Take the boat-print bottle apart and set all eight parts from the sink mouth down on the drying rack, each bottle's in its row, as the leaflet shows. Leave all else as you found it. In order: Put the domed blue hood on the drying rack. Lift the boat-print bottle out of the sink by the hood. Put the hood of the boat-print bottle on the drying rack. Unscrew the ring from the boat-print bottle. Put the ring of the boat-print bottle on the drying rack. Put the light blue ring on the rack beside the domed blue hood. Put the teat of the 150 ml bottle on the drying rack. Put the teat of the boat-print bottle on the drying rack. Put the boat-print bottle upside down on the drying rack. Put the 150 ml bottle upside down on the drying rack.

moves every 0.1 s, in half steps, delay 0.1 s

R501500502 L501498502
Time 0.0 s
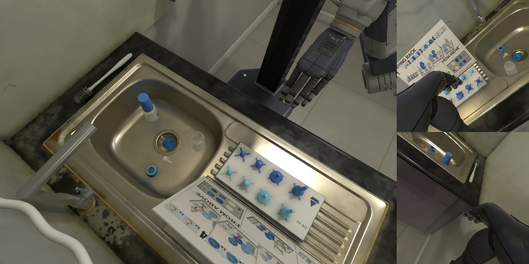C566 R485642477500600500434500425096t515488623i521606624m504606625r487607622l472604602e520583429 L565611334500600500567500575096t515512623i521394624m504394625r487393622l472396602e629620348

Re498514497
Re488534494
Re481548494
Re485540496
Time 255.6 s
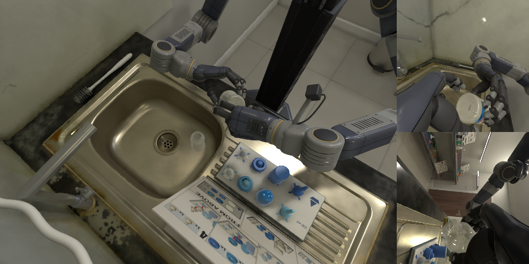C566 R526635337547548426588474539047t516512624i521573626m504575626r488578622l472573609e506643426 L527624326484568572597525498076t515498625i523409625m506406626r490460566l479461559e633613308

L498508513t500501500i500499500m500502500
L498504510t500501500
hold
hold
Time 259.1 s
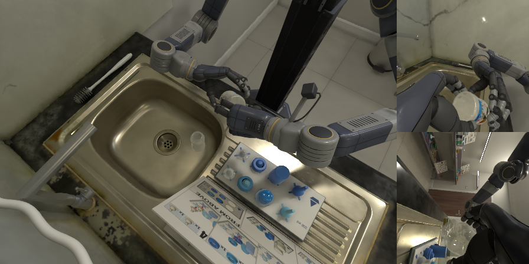C566 R526635337547548426588474539077t515499625i521592626m504591626r488593622l472593607e506643426 L526627329484568572597525498050t515488625i524423626m506423625r490458556l478458551e633614308

hold
R496494511 L504500496
R490490519e494500511 L509502492
R487488522e492500512 L509502489
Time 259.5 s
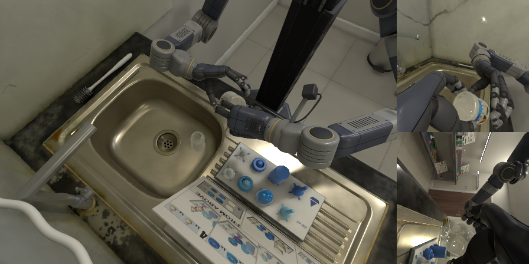C566 R526635338547548426588474540081t515499625i521595625m504594626r488595622l472595607e506643426 L527627328484568572597525498050t515488625i524423626m506423625r490458556l478458551e634614309

R487486522e494498508 L509502489
R487484522e495498507 L511504488
R488488519500502500500e495500507 L511502488
R480500507506512498500 L519490486492498497500t502481497r500499500
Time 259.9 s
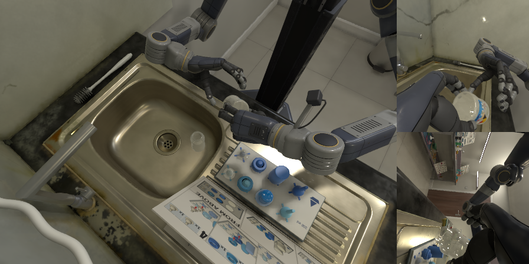C566 R523632342547548426588474539081t515499625i521595625m504594626r488595622l472595607e505643428 L529628325484568572597525498050t515488625i524423626m506423625r490458556l478458551e635615309

R469512495514520495500 L527476482482496495500
R465516488519524494500 L531472481479496494500e529456488
R464516486519526494500 L532472482481496493500e526454487
R463518485519528494500 L532472482479496492500
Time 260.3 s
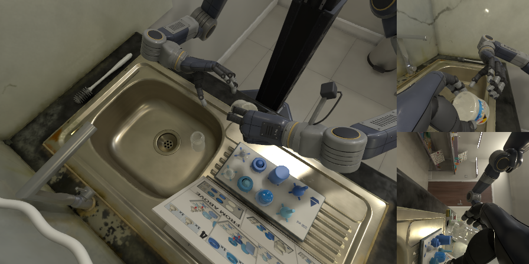C566 R515634341538555425592468523081t515499625i521595625m504594626r488595622l472595607e505643430 L535624320484577562598521498050t515488624i524423626m506423625r490457556l478458551e639609307

R463518485519528494500 L529472482478496493500
R464516486517526493500 L529472482479496494500
R468516488519526494500 L529474482481496493500
R478516490522530494500 L528482478482496495500
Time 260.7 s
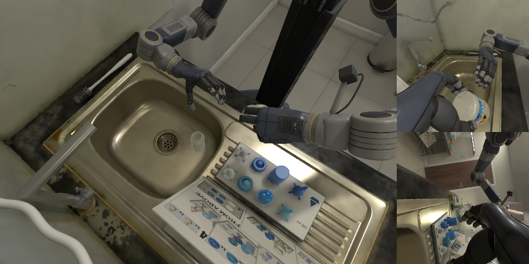C566 R507639338526564427592461499081t515499625i521595625m504594626r488595622l472595607e505644431 L541618315487586549599516499050t515488624i524423626m506423625r490457556l478458551e645601306

R489516491522532491500 L526490475485496495500
R496516493522532491500 L527496473485496495500e517474501
R495516494522532494500 L527496473485498495500
R495516494522532494500 L524496473485498495500
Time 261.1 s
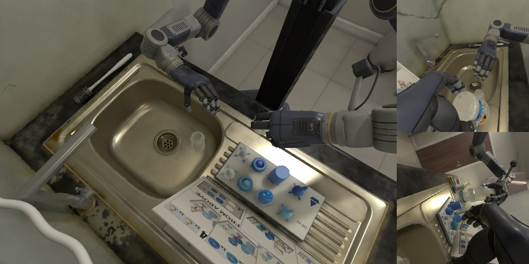C566 R504642336515573434587459474081t515499625i521595625m504594626r488595622l472595607e507645432 L546617309489591539599512500050t515488624i524423626m506423625r490457556l478458551e650595306

R495516491523532493500 L524496473485496495500
R495516491522530491500 L524496473483496493500
R493516493520530493500 L526496475483498493500
R493516493522532494500 L527496473485498495500e515484505
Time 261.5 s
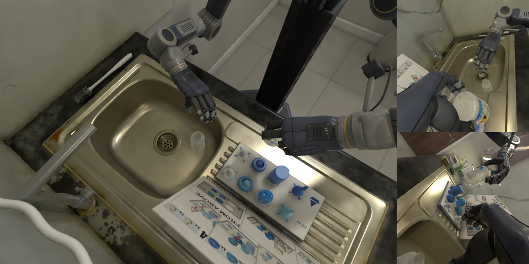C566 R502647334504584447574461445081t515499625i521595625m504594626r488595622l472595607e510647433 L553616302493596526600507501050t515488624i524423626m506423625r490457556l478458551e653591307

R495516491523532493500 L527496473483496496500e517482507
R495514491523532493500 L527498473483496496500e517480507
R493514493523532493500 L526498475485498495500
R493516493522532491500 L524496473485496495500
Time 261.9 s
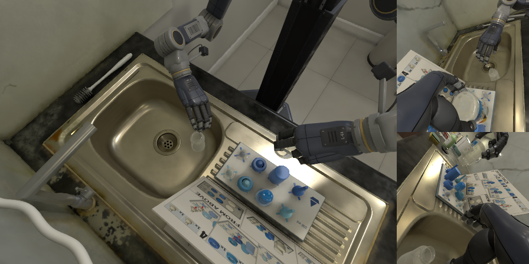C566 R500651332497593462556470422081t515499625i521595625m504594626r488595622l472595607e511647432 L559616295495599515600504503050t515488624i524423626m506423625r490457556l478458551e657588309

R492518491520532493500 L523496472485496495500
R495522491522530494500 L526502469489498496500
R498524494522530494500 L529508466492498497500
R500526494522530491500 L529510466493498498500
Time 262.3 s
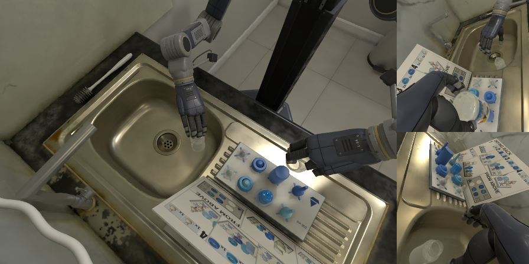C566 R498655330496597477537480409081t515499625i521595625m504594626r488595622l472595607e510646429 L563616288498600506600502504050t515488624i524423626m506423625r490457556l478458551e660586310

R500526494522532491500 L528510465e508504506
R498528494522532494500 L528508465496500498500e507500505
R498526494519528494500 L525508467495500497500e505498503
R499522499512516495500 L517508480
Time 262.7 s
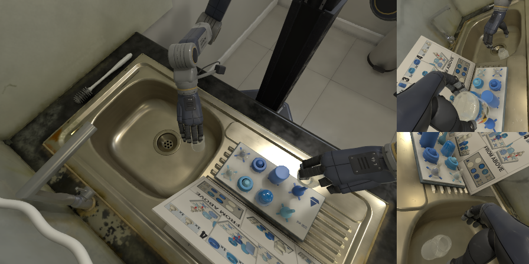C566 R498663329498600496511497401081t515499625i521595625m504594626r488595622l472595607e510645425 L570619279499600502600501505050t515488624i524423626m506423625r490457556l478458551e663587312

R500516503504506499500 L510508491497498500500
R500512503 L509510498
R500510503 L507508499
L503504500
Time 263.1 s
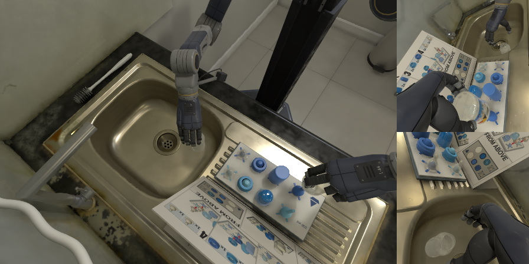C566 R498666329500600500505500400081t515499625i521595625m504594626r488595622l472595607e510645424 L573621276500600500600500506050t515488624i524423626m506423625r490457556l478458551e664588313

R500502503
hold
hold
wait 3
L500498506
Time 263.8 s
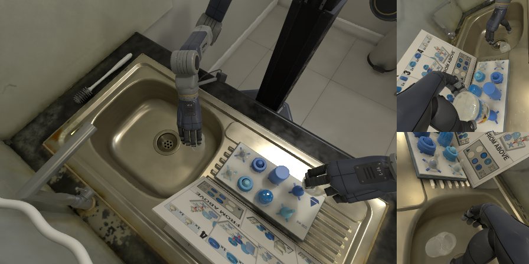C566 R498667329500600500506500400081t515499625i521595625m504594626r488595622l472595607e510645424 L573622276500600500600500506050t515488624i524423626m506423625r490457556l478458551e664589313

hold
hold
hold
L500508503
L500518503
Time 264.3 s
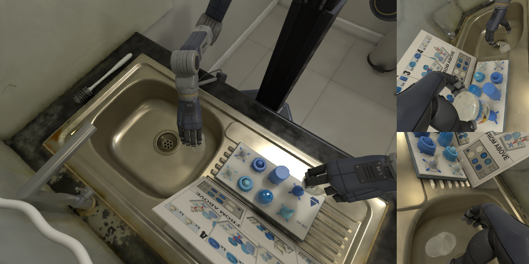C566 R498667329500600500506500400081t515499625i521595625m504594626r488595622l472595607e510645424 L573622276500600500600500506050t515488624i524423626m506423625r490457556l478458551e664589313

L500522503
L501522504
L501522504
L500522503
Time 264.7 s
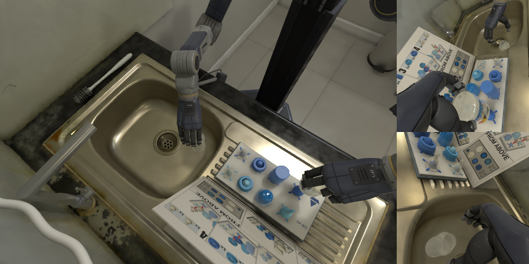C566 R498667329500600500506500400081t515499625i521595625m504594626r488595622l472595607e510645424 L573627276500600500600500506050t515488624i524423626m506423625r490457556l478458551e664591314

L500522503
L500520503
L500512503
hold
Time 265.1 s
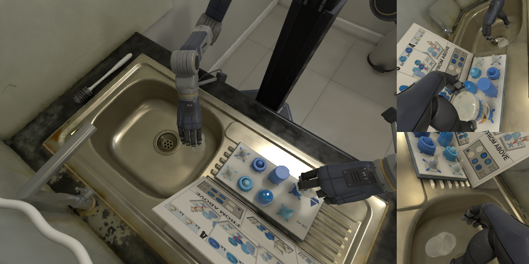C566 R498667329500600500506500400081t515499625i521595625m504594626r488595622l472595607e510645424 L573632276500600500600500506050t515488624i524423626m506423625r490457556l478458551e664595315

hold
hold
L501500504
L500504503e499496499
L500508503
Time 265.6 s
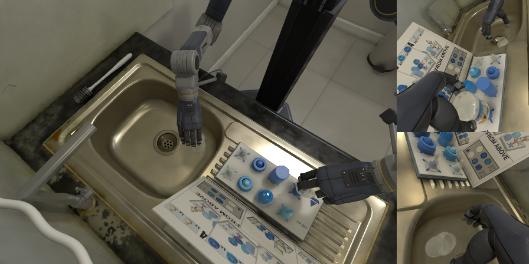C566 R498667329500600500506500400081t515499625i521595625m504594626r488595622l472595607e510645424 L573632276500600500600500506050t515488624i524423626m506423625r490457556l478458551e664595315

L500508503
L500508503i498510498m500508499
L500508503
L500508503
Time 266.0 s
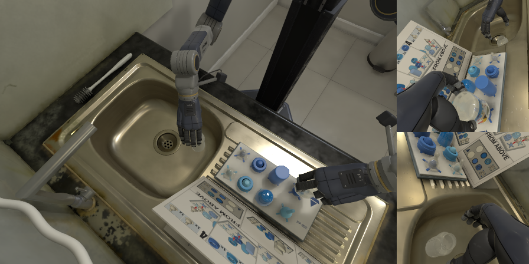C566 R498667329500600500506500400081t515499625i521595625m504594626r488595622l472595607e510645424 L573635276500600500600500506050t515488624i524423626m506423625r490457556l478458551e664595315

L500508503
L500508503
L501508504
L501508504
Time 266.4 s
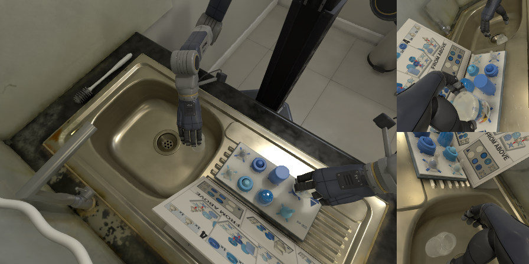C566 R498667329500600500506500400081t515499625i521595625m504594626r488595622l472595607e510645424 L573637276500600500600500506050t516488624i523422625m506423626r490457556l478458551e664597315

L498508504
L498508504
L500508503
L500508503
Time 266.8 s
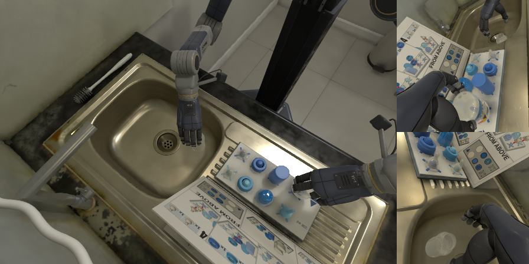C566 R498667329500600500506500400081t515499625i521595625m504594626r488595622l472595607e510645424 L573639276500600500600500506050t515488624i523422625m506423626r490457556l478458551e664598316

L500508503
L500508503
L500508503
L501508504
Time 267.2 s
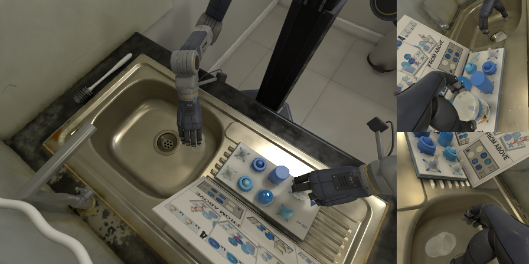C566 R498667329500600500506500400081t515499625i521595625m504594626r488595622l472595607e510645424 L573641276500600500600500506050t515488624i523422625m506423626r490457556l478458551e664599316

L500498503
hold
hold
hold
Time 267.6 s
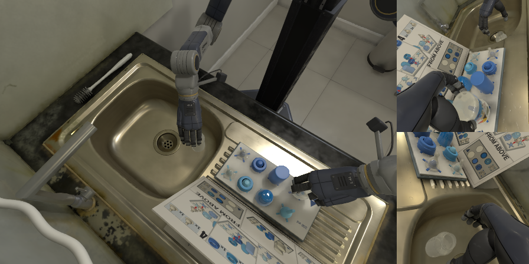C566 R498667329500600500506500400081t515499625i521595625m504594626r488595622l472595607e510645424 L573641276500600500600500506050t516487624i523422625m506423626r490457556l478458551e664600316

L501498504
Lt500482498
Rl500499501
Rt500499500i500502501m500501500r500498500
Rt500495500i501506500m500504500r500480496l501490503
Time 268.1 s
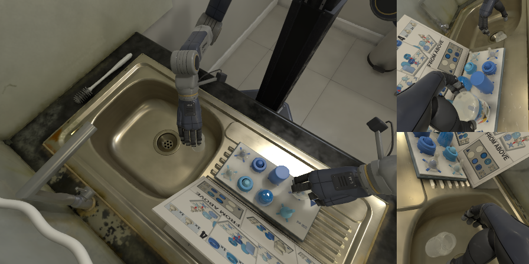C566 R498667329500600500506500400081t515499625i521595625m504594626r488595622l472595607e510645424 L573641276500600500600500506050t515488624i523422625m506423626r490457556l478458551e664600316

Rt500492499i502509499m501508500r501454478l504465499
Rt500491498i502508498m502510499r502451454l507446477
Rr502471451l505458454
Rr501492470l502483459
